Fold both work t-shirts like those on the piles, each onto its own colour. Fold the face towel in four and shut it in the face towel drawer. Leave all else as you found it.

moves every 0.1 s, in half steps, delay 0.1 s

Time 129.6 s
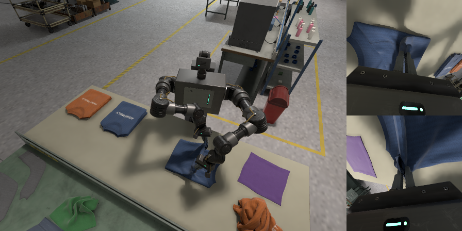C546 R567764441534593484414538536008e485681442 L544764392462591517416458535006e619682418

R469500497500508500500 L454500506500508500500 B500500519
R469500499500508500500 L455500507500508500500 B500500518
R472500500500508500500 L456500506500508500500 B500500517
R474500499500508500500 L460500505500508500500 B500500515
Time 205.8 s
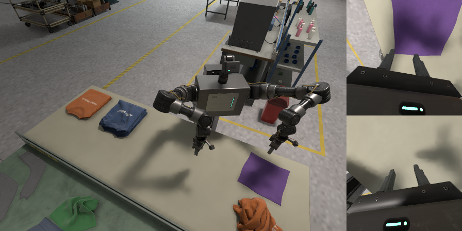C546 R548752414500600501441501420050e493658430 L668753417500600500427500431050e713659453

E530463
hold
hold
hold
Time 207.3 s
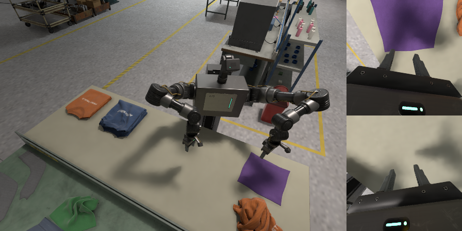C546 R528752424500600501427501431050e476658453 L647753405500600500416500445050e695659429

L500500500 B500500426
B500500428
B500500432
B500500441
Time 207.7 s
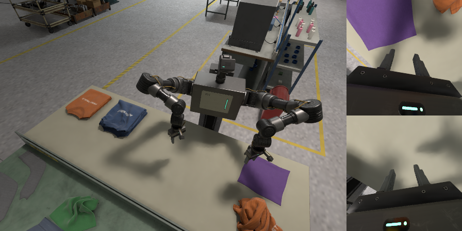C546 R508752440501600500414501449050e462658479 L620753395500600500406500465050e672659409

B500500453
L504500501 B500500466
B500500480
R503500497
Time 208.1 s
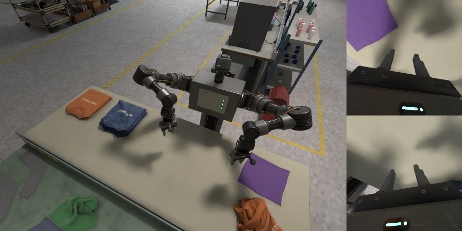C546 R496752452501600500408501461050e458658494 L602753393500600500403500478050e658659401

R503500497 L504500499
hold
hold
hold
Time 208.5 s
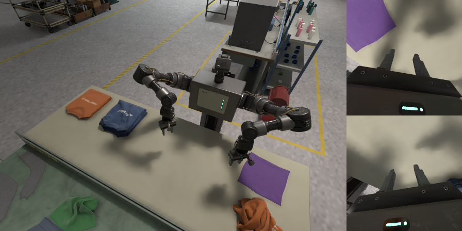C546 R497752452500600500408501461050e458658493 L602753393500600500403500478050e659659401

hold
E505505
E511511
E513513
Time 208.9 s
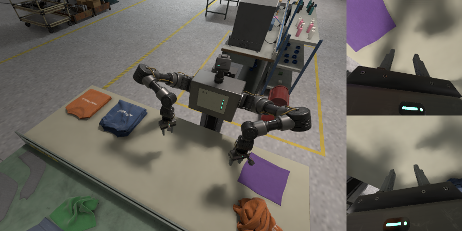C546 R497752452500600500408501461050e458658493 L602753393500600500403500478050e659659401

hold
hold
hold
hold
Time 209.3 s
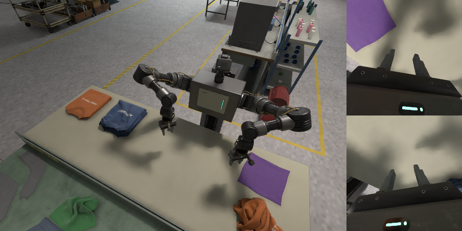C546 R497752452500600500408501461050e458658493 L602753393500600500403500478050e659659401

hold
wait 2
L501508487500508500503
L500516473500516500497e499520488
L503526456500528500500
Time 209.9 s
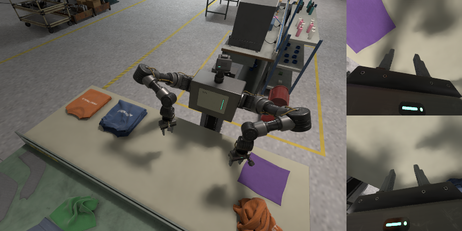C546 R497752452500600500408501461050e458658493 L602754391500600500402500483053e659661400

L503532446500534500492
L502534442500538500500e493538479
L502534444498540500500e493542479
L505532446498540500500
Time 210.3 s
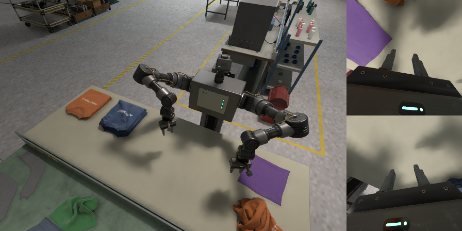C546 R497752452500600500408501461050e458658493 L603761379500600500400500508045e657668396

L507530449498540500496
L506530452498540500500e491526488
L507530456500540500500e493536485
L508530459500540500500e493532487
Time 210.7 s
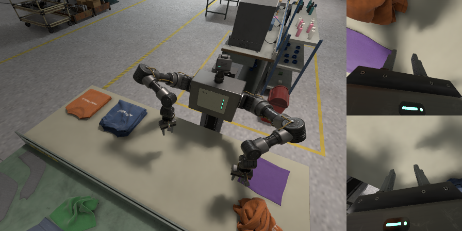C546 R497752452500600500408501461050e458658493 L604768369500600500408500539041e655674394

L510532463500540500500e496530489
L509530467498540500500e496526491
L510530469498540500496e496528491
L510526469498540500500e494524493
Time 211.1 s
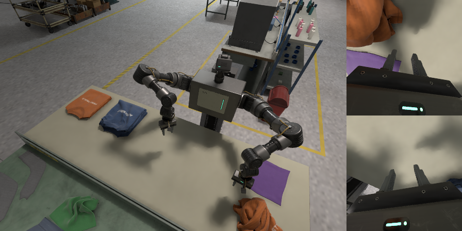C546 R497752452500600500408501461050e458658493 L606773363500600500420500560041e654680391

L510526471500540500500e496526493
L511526473500540500500
L509526476500538500500
L509526478498538500500e496528493
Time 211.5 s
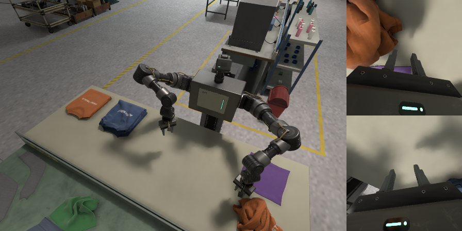C546 R497752452500600500408501461050e458658493 L608779357500600500440500580037e653684390

L510524481500538500500e505534493
L509520486500532500503
L508514488500524500500
L503508495498514500500
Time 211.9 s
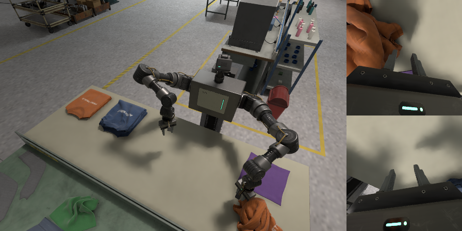C546 R497752452500600500408501461050e458658493 L610783353500600500460500592040e653689389

L500502498498506500496
L500500500500500500500
hold
hold
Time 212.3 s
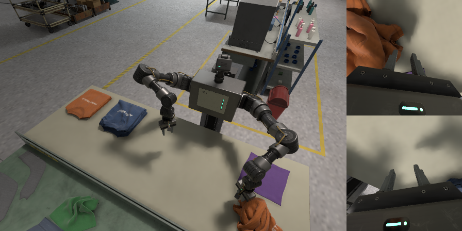C546 R497752452500600500408501461050e458658493 L610783353500600500461500592036e653689389

hold
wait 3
L498498502
hold
hold
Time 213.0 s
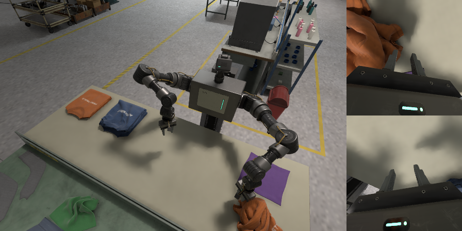C546 R497752452500600500408501461050e458658493 L610783354500600500461500592036e653689389

L500500500
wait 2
L495500495500494500500
L492500490500486500505
L486502485500476500500
L484504481500470500503
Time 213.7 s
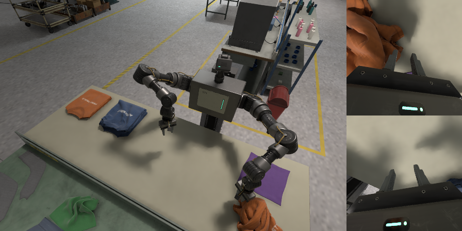C546 R497752452500600500408501461050e458658493 L608783352500600500453500588036e651690389

L481506478500466500500
L483508477500464500500
L485508477498464500500
L487510478498466500500
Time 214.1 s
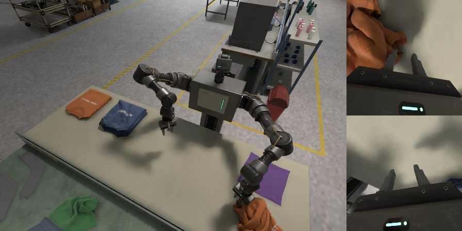C546 R497752452500600500408501461050e458658493 L605785348500600500435500576039e645693388

L489514478500466500500
L491520479500466500500
L496536480500470500504
L501550484500474500500
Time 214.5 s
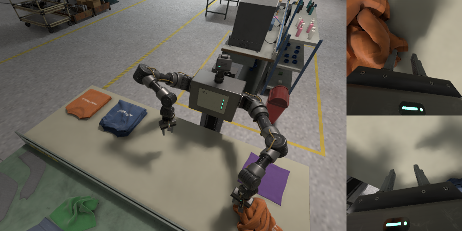C546 R497752452500600500408501461050e458658493 L603788343500600500419500559039e640698387

L503550487500482500500
L502538491498488500497
L501520496
hold
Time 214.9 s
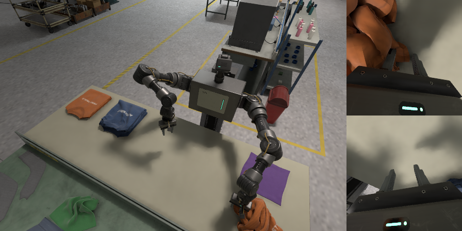C546 R497752452500600500408501461050e458658493 L603796341500600500413500548042e637704387

L500508500
hold
hold
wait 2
L502506502502500500490
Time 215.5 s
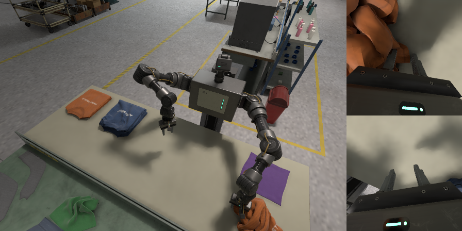C546 R497752452500600500408501461050e458658493 L603796341500600499412501548040e637704387

L504506499502500500490
L504506499502502502490
L504506499502502502490
L506506499
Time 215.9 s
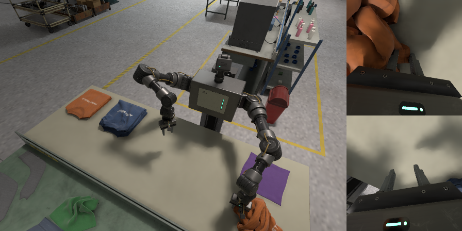C546 R497752452500600500408501461050e458658493 L604796341500600499412500548020e637704387

L504506499500500500490
L506506499500500500490
L504506499502500502497
L506506499
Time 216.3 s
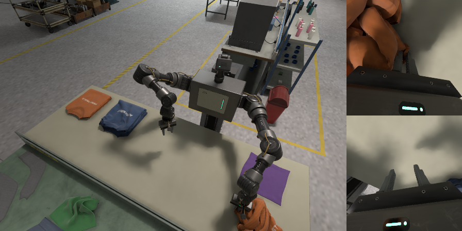C546 R497752452500600500408501461050e458658493 L604796340500600499412500548007e638704387

L506506499500502500500
L506506499
L506506499
L506506499502500500500
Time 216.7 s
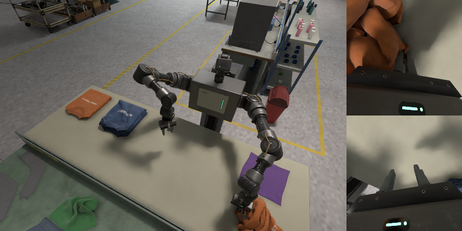C546 R497752452501600500408501461050e458658493 L605796340500600499413500549007e639704387

hold
hold
hold
L497490505
L490472512
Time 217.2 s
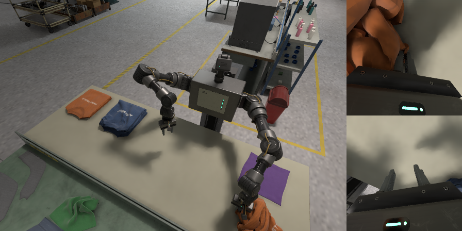C546 R497752452500600500408501461050e458658493 L605795341500600500413500548006e638703387

L480448521500500500495
L473430526
L466420534
L461418537e500442508
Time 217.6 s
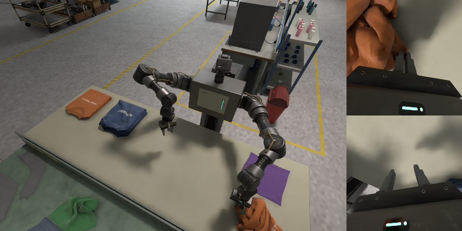C546 R497752452500600500408501461050e458658493 L600783345500600499412500548003e640695387

L463422539e494434511
L463424539e489432515
L460424541e481432516
L457424546e481436518
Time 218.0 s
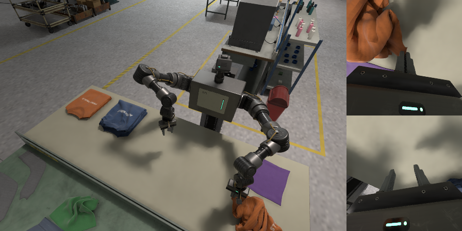C546 R497752452500600500408501461050e458658493 L593768353500600499412500548003e639682390

L457428548e479440519
L463434545e482440522
L469448537e484452520
L477460527
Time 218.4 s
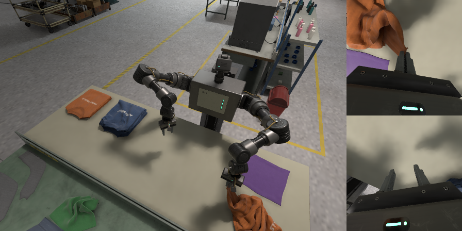C546 R497752452501600500408501461050e458658493 L585754362500600499412500548003e635670394

L487480515
L495492505
hold
hold
hold
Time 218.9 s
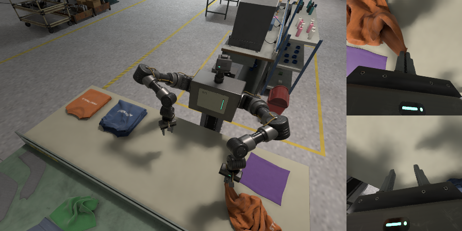C546 R497752452500600500408501461050e458658493 L583752364500600500412500548003e634668395

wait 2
L492482500497500503500
L480462500493500504500
L466436503487500507500
L458422505483500508500e493448526
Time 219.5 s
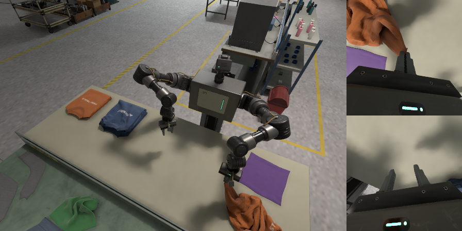C546 R497752452500600500408501461050e458658493 L581747364498600497412500548003e634665397

L452412504480500510500e492436537
L451412502478500511500e492440537
L454410504478502511500e495448534
L458406505478500511500e497452533
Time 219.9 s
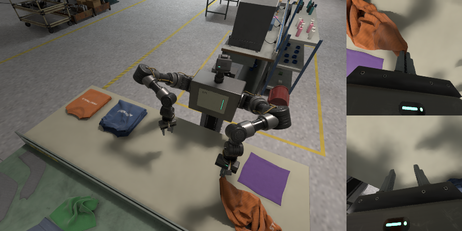C546 R497752452501600500408501461050e458658493 L571730364491598482412501548003e632653404

L458406505476500513500e499454535
L458408505474500514500
L458408505474500514500
L460408505475500516500
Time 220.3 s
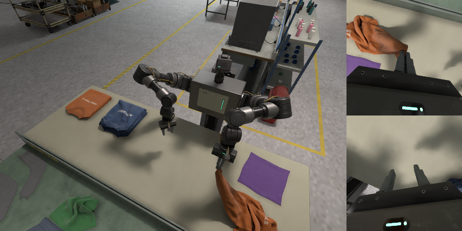C546 R497752452500600500408501461050e458658493 L563711365483593466412501548003e632644411

L462406504476502520500
L464404504474502522500
L462400504474502522500
L463402508474502522500
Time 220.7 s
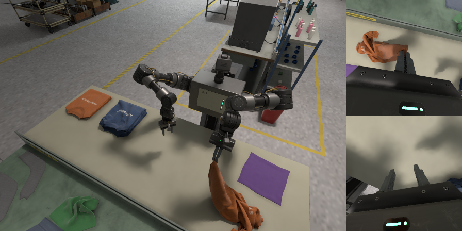C546 R497752452500600500408501461050e458658493 L554690366469581450413498549003e634638416

L465416508478502519500
L472440504483502514500e505480522
L484466499490500508500
hold
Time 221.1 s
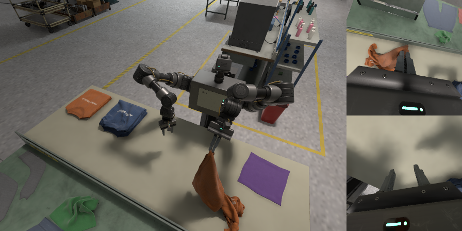C546 R497752452501600500408501461050e458658493 L549677367462571441414495550003e635634421

hold
hold
hold
hold
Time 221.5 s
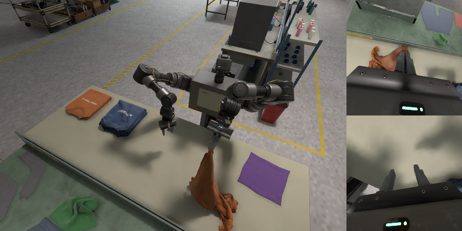C546 R497752452500600500408501461050e458658493 L549677367461570440414495550003e635634421

hold
R500496500 L500496502
R500488500e500490500 L500490500e502490500
R500478500e500478500 L500478500e502480498
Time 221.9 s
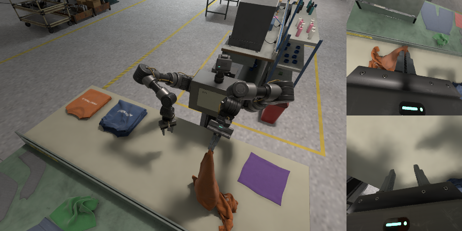C546 R497752452500600500408501461050e458658493 L548677367461570440414495550003e635633421

R500468502e500468498 L500466502e502468498
R500460502e500460500 L502458502e502460500
R500450500e500452502 L502450502e500454502
R500442500e503448503 L500442500e499450504
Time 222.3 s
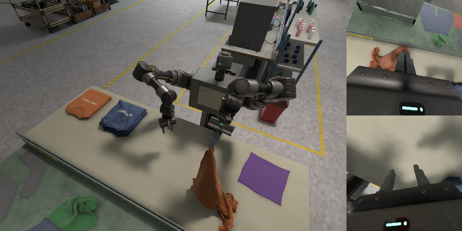C546 R497745452500600500408501461050e458650494 L549669367461570440414495550003e635625421

R502444500e501450504 L500444500e499450504
R502450500e500452502 L500448500e500452502
R500456500e500456500 L500454502e502456500
R500458500e500456500 L500458500e502458498
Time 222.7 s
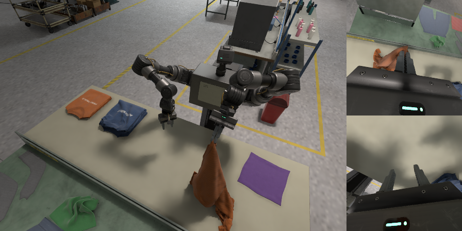C546 R497733452501600500408501461050e458640494 L549658367461570440414495550003e635616422

R500456500e500456500 L500458500e502456500
R500458502e500456500 L500458500e502456500
R500456502e500456500 L500454502e502456500
R500456502e500456500 L500454502e502456500
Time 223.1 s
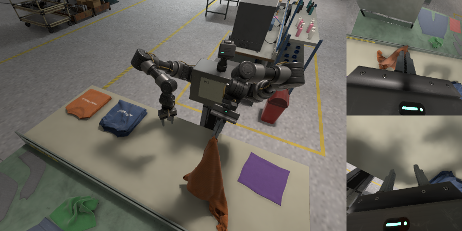C546 R497726452501600500408501461050e458631494 L549650367461570440414495550003e635607421

R500454500e500456500 L500452502e502454500
R500454500e500454500 L500452500e500454500
R500456500e500456500 L500456500e502454500
R500456500e500456500 L500456500e502456500
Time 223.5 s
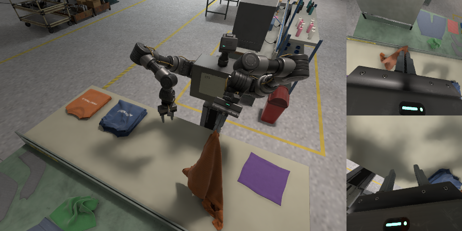C546 R497715452501600500408501461050e458622494 L549640367461570440414495550003e635598421

R500456500e500456500 L500456502e502456500
R500454500e500456500 L500454502e502456500
R500458502e500456500 L500456502e502456500
R500458502e500458500 L500456500e502456500
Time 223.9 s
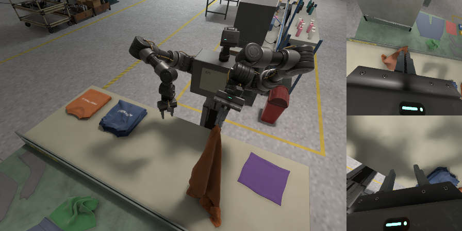C546 R497707452500600500408501461050e458613494 L549632367461570440414495550003e635589421

R500454500e500454500 L500454500e502454500
R500452500e500454500 L500452500e502454500
R500454500e500454500 L500452502e502454500
R502458502e500458498 L500458502e502456498
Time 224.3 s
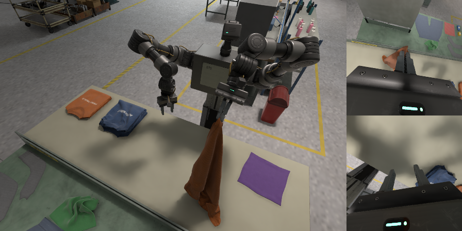C546 R497698452500600500408501461050e458604494 L548623367461570440414495550003e635580421

R502468502e499462494 L500466502e503460495
R500478500e499474496 L500476500e503470495
R500490500 Le502486500
hold
